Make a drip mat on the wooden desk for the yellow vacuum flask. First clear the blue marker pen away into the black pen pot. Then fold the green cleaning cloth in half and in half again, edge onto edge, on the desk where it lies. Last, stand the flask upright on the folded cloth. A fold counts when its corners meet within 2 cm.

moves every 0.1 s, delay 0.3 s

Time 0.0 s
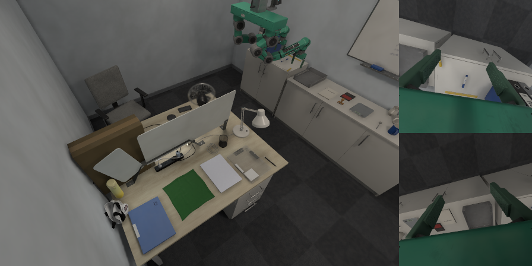C549 R761787731500600500447500585104e673760725 L743795830500600500447500585104e651752826

hold
R500503500 L500503500
R500509500e500509500 L500509500e500509500
R500518500e500517500 L500518500e500517500
R500525500e500524500 L500525500e499523500
R500526500e500526500 L500526500e499524500
R500524500e500525500 L500524500e499524500
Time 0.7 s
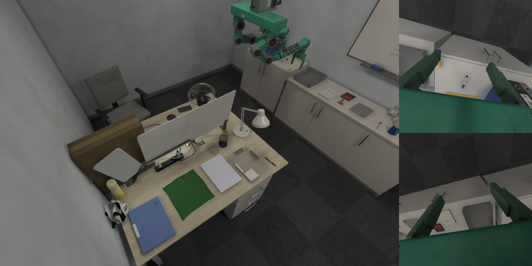C549 R761790731500600500447500585104e673762725 L743798830500600500447500585104e651754826

R500523500e500523500 L500522500e500523500
R500520500e500520500 L500519500e500521500
R500513500e500514500 L500513500e501517500
R500504500
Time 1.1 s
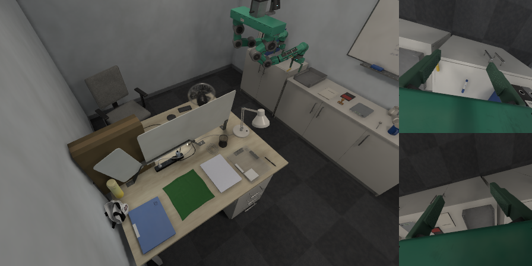C549 R761801731500600500447500585104e673772725 L743809830500600500447500585104e651763826

hold
hold
hold
hold
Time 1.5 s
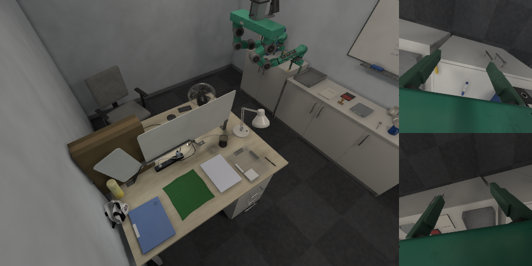C549 R761805731500600500447500585104e673778725 L743813830500600500447500585104e651770826

B501498502
B506489509
B512477519
B519464530
B525455538
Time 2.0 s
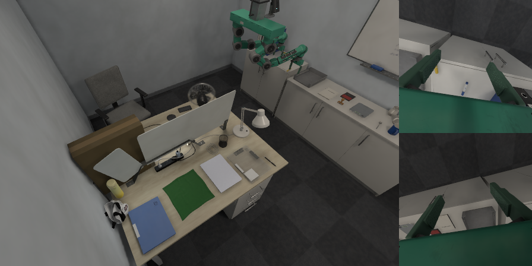C549 R761805731500600500447500585104e674778724 L743813830500600500447500585104e651770826

B529448543
B530447545
B530447545
B527452541
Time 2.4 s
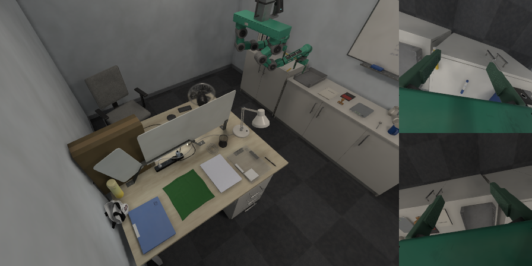C549 R780805734500600500439500579104e698778719 L754813831500600500439500579104e664770817

B522460534
B516471525
B509483514
hold
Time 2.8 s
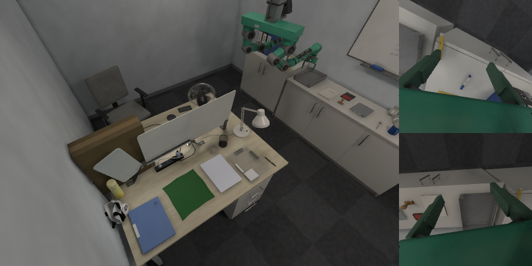C549 R804805740500600500430500572104e720778716 L767813834500600500430500572104e677770810

hold
hold
hold
hold
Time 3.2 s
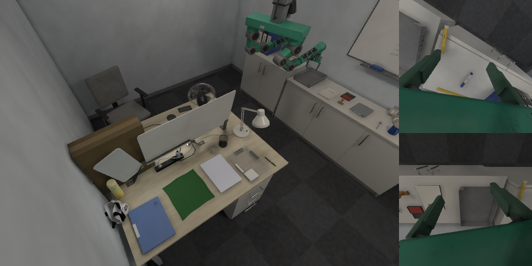C549 R814805744500600500427500568104e731778715 L772813835500600500427500568104e683770808

hold
hold
R505500495496498498460 L497501500500499500460
R511501488491496496460 L493501501500498500460
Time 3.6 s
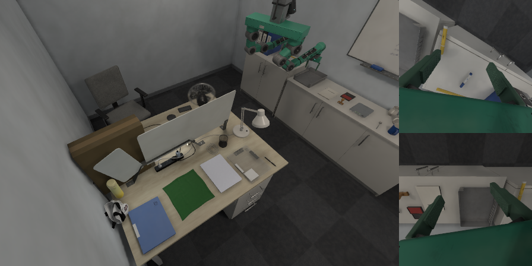C549 R813805744500600500427500568104e730778715 L771813835500600500427500568104e683770808

R519501480485492493460 L487502502500496500460
R526500474479489490500 L482503503500494500500
R532496472475488488460 L479505503500494500500
R535491473473487487460 L477505503500494500460
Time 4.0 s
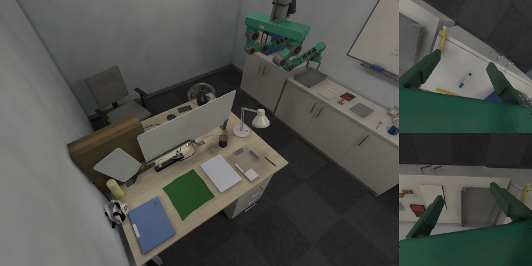C549 R816805741504600492424508565104e732778716 L769813835500600500426500567104e681771807

R536485477473485487460 L478504503500493500460
R536480482473485488461 L478504503500493500460
R536474489473485488500 L477505503500493500466
R536469495473485487500 L477505503500493500500
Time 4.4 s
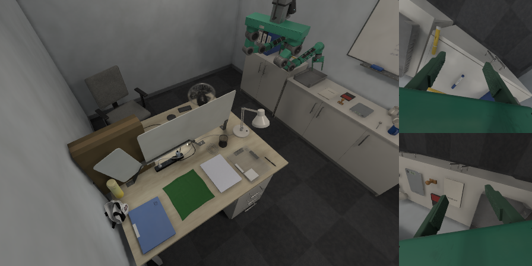C549 R828804731521591464419536546077e734780717 L762815837501600500421500561079e674773806

R534465502473484487500 L478505503500493500500
R533463508472484488500e501503502 L478504503499493500500e483509496
R531461516472484489500e500499502 L478505503499493500500e484511496
R529458523473483489500 L477505503500493501500e483509495
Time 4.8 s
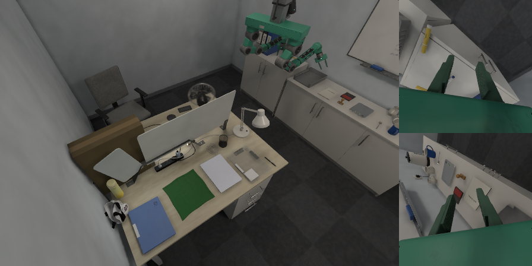C549 R843794725544567440421560509041e737783719 L752817838501600501415501552043e666775804

R526457530473483489500 L477505503500493501500
R523457536473483489500 L477504503500493500500
R519458544472483488500 L477504504500493500500
R515459550472483488500 L477505503500493500500
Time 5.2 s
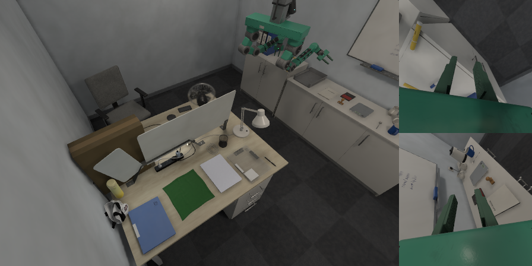C549 R857775732569529434436566462038e739784722 L742819839501600500409501542036e657780802

R511463556473484489500 L478505503500493500500
R507464560473484490500 L478504503500493500500
R502468566472483490500 L478505503500493500500
R498472570472483490500 L477505503500493500500
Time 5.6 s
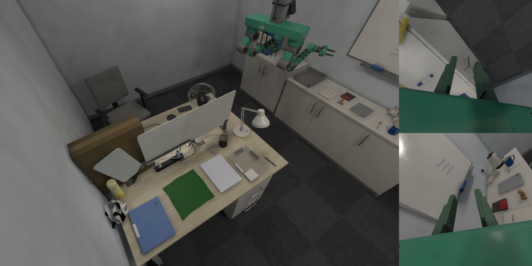C549 R864760748583498445455554429038e740785724 L734821841502600500406501534036e651780799

R493478573473484490500 L477505503500494500500
R489481574473484490500 L478504503500494500500
R485486575473484491500 L478505503500493500500
R481492575473485491500 L478505503499493500500
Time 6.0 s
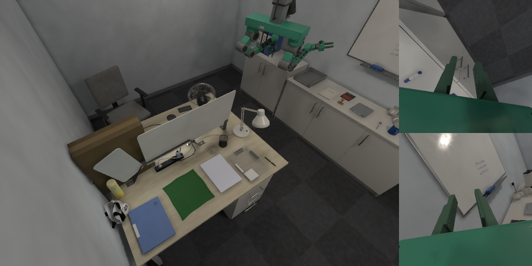C549 R865747774591469471479526406038e741786728 L724823842502600501403502524036e643781796

R477497575474485491500 L477505503499493500500
R475503574474485491500 L478504503500493500500
R472507572474486491500 L477505503500493501500
R469513571474486491500 L477505503500493500500
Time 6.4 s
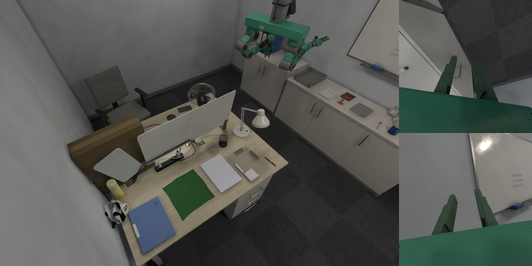C549 R860740804588453505501490401038e742786731 L715824843502600500401502515036e637781792

R466517569474486491500 L477504503500493500500
R464522565474487491500 L478504503500493500500
R463527562474487491500 L478505503500493500500
R462531560474487491500 L478505503500493500500
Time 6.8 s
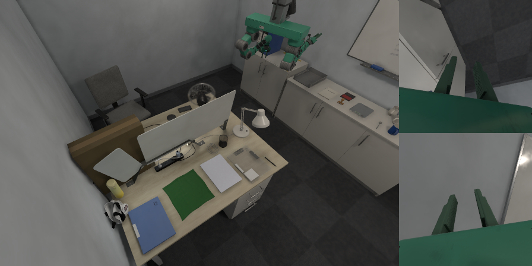C549 R849743834578451540515454413038e743787735 L705826845503600501400502504036e631781787

R460535556474488491500 L478504503500493500500
R459540552473488490500 L477504503500493500500
R457544548472488489500 L477505503500493500500
R458548543471488489500 L477505503500493500500
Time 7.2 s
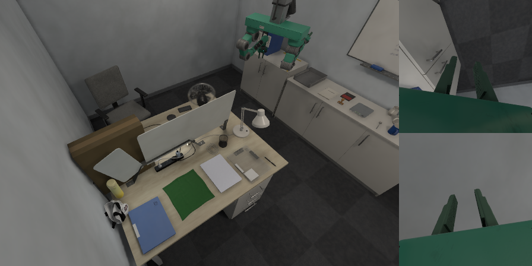C549 R835753861563463568521424439038e743787739 L696828846503600501400503494036e627782781

R458550538471488490500 L478505503500493500500
R458553533471489489500 L478504503500494501500
R460555526471490488500 L477504503500494501500
R463556520471490488500 L477504504500493500500
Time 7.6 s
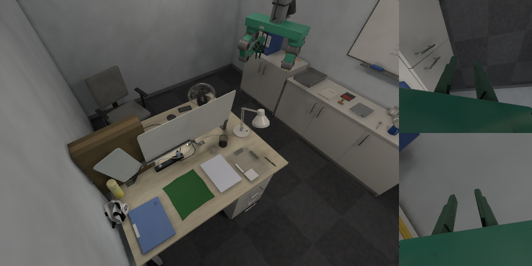C549 R818771881546485587515404476038e743787743 L687830848503600501401504484036e625785776

R466554513471490488500 L477505503500493500500
R469555508471491487500 L478505503500493500500
R473552501471492487500 L478505503500493500500
R476551496470492486500 L477505503500493500500
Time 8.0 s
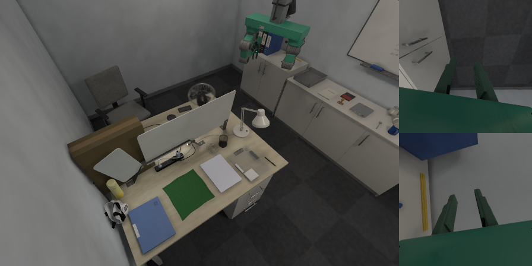C549 R802793893533517593499402518038e742785747 L677832849503600501403503475036e625786770

R480545491471493486500 L477504503500493500500
R483543487471494485500 L478504503500493500500
R487537483472494485500 L478504503500493500500
R491532481473495485500 L478505503500493500500
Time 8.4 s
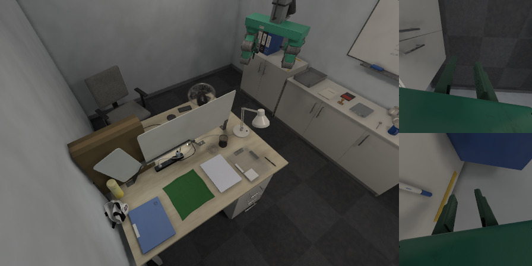C549 R790815894529548583477420555038e741782752 L668834850503600502406504465036e627787764

R494526479475496485500 L477505503500493500500
R496519479477497486500 L477505503500493500500
R498513479479497487500 L478504503500493500500
R499509481481498488500 L480504503500494500500
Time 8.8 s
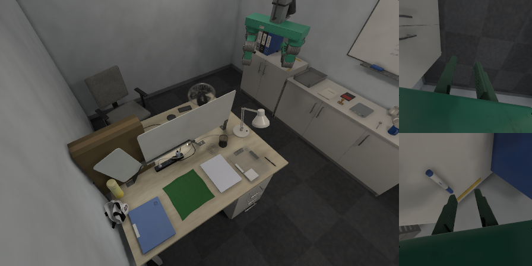C549 R784831887536571561457455578038e738779758 L659836852504600502411504456036e632787760

R500507486485499491500 L485503503500496501500
R500504491490499494500 L490502501500497501500
L495500501
R500501498498500499500
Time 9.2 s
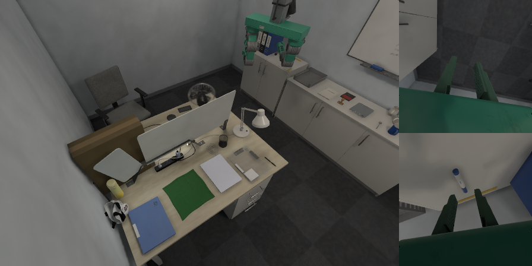C549 R783838879548578539448489585038e736777762 L650837853504600502415505447036e637787758

L500500500
hold
R500500500
hold
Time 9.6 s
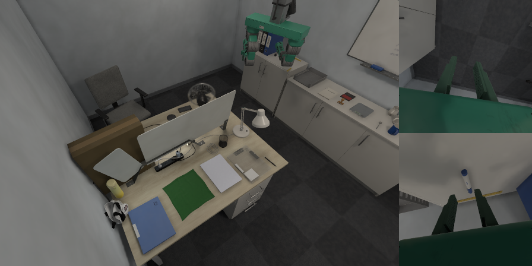C549 R783839876552579532447500585038e735775763 L647838853503600502417504445036e639787759

R501503501
R503508503
R507517506
R511526510501500500500
R513531512e507505517 Le500499500
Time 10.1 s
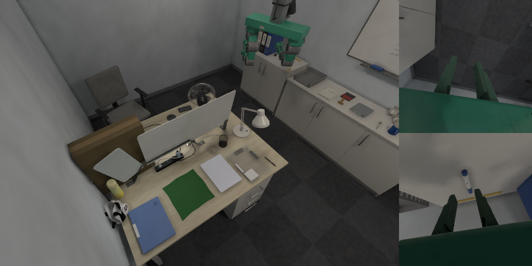C549 R783839877552579532447500585038e735775764 L647838854503600502417504445036e639787759

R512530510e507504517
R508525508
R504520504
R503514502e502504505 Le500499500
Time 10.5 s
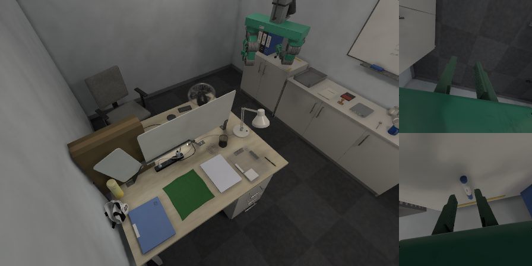C549 R787849880552579532447500585038e737776769 L647838854503600502417504445036e639787758

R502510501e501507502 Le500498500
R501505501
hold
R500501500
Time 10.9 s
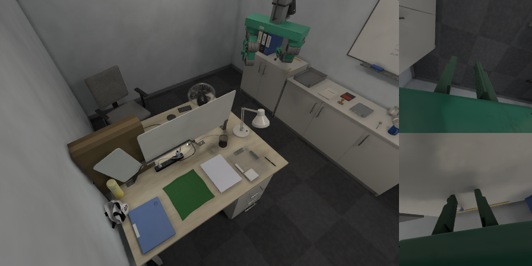C549 R790858882552579533447500585038e739776774 L647838854503600502417504445036e639788759

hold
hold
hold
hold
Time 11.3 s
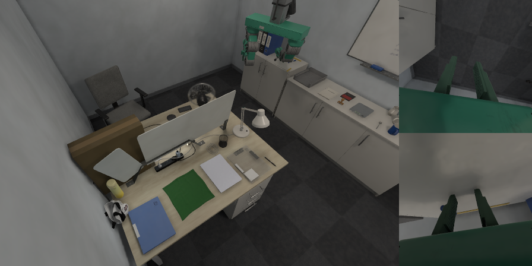C549 R790859883552579533447500585038e739777774 L647838854503600502417504445036e639787759

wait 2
R500497499
R501491499
R504483498
R509479496500501500500
R517480490500503500500
R525484486500504500500
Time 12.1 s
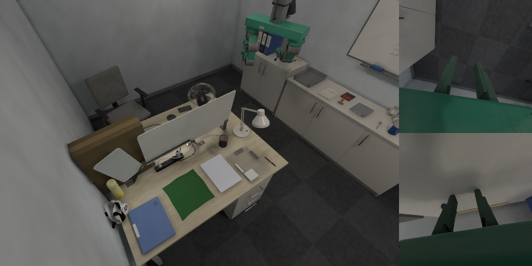C549 R790857882552579533447500585038e739778774 L647838853503600502417504445036e639787759

R530489483500504500500
R531492482500505499500
R525494485500504499500
R516496490499503500500
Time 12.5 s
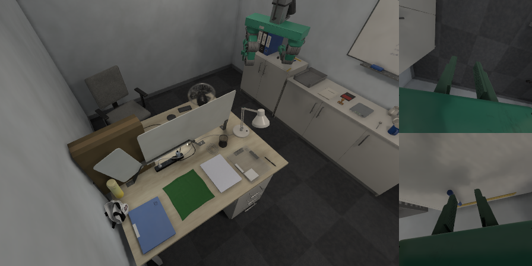C549 R798849878553579531451500587038e741779769 L647838854503600502417504445036e639787759

hold
R502499499
hold
hold
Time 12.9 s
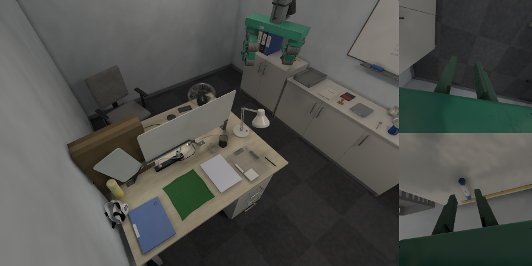C549 R807847872555579527455500589038e744780766 L647838853503600502417504445036e639787759

R504505502
R507511504
R510517505501500500500
R511520505
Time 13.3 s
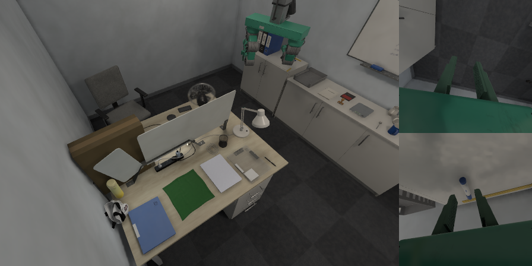C549 R807847872555579527455500589038e744780766 L647838853503600502417504445036e639787759

R509521503
R506517502
R502512501
R501507501500501500500
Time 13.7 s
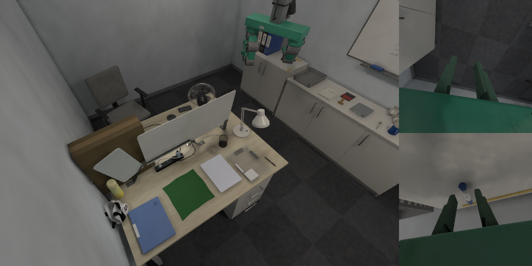C549 R812855874555579528455500589038e746778770 L647838854503600502417504445036e639787759

R500503501
hold
hold
hold
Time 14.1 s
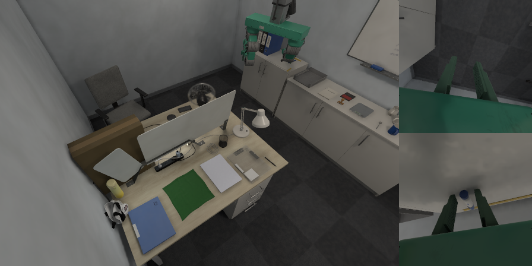C549 R813859874555579527456500590038e748777773 L647838853503600502417504445036e639787759

R500500500500500500462
R501500500
hold
hold
hold
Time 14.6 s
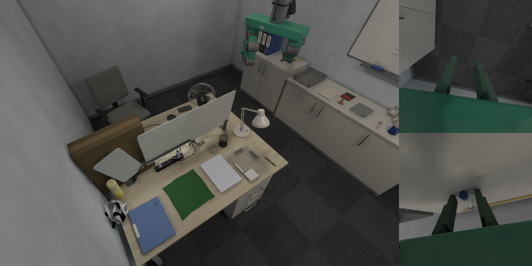C549 R813859874555579527456500590038e748776773 L647838854503600502417504445036e639787759

hold
hold
hold
hold
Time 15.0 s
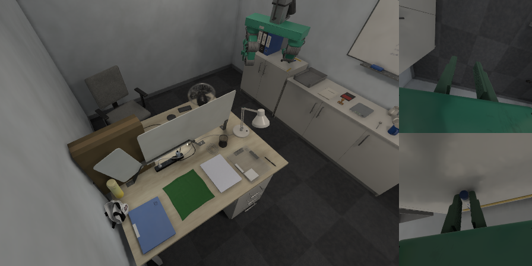C549 R813859874555579527456500590017e748776773 L647838854503600502417504445036e639787759

hold
hold
R500501500
hold
R501502501
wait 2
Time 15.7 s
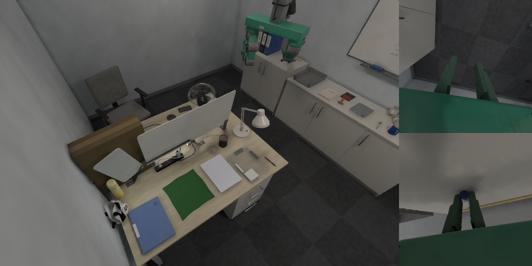C549 R813859874555579527456500590016e748776773 L647838854503600502417504445036e639787759

hold
hold
R499496498
R498489497
R497476497500499500500
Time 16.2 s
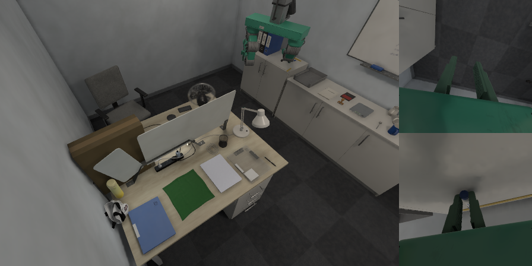C549 R813859875555579527456500590016e748776774 L647838854503600502417504445036e639787759

R496468494499497499500
R494466484495494499500
R492469473491489499500
R491472462488484498500
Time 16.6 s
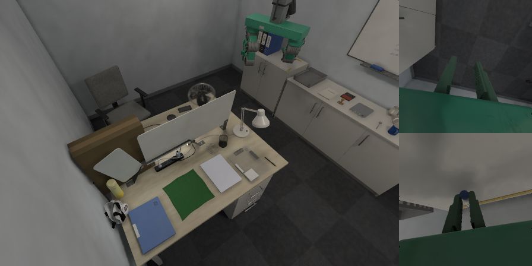C549 R812853874555579528455500589016e747777771 L647838854503600502417504445036e639787759

R491475454486481497500
R490476450484480497500
R490476450484479498500
R490475450484479498500
